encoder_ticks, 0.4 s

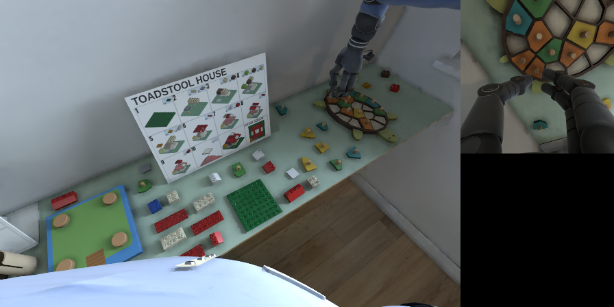R joints 107 29 -119 78 -74 20 -60, 905 -254 71, -4 0 -100, -95 -30 4, 17, tips 0 -20 176, 15 19 178, -15 19 178. Torso joints 606. Base. Camera 129 11 611, 56 13 -82, 22 -97 0
3263,2378,690,2936,1208,2273,1370,17,0,-20,176,15,19,178,-15,19,178,606,0,0,2048

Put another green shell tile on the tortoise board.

3308,2395,682,3063,1224,2271,1472,18,0,-21,176,15,19,178,-15,19,178,606,0,0,2048
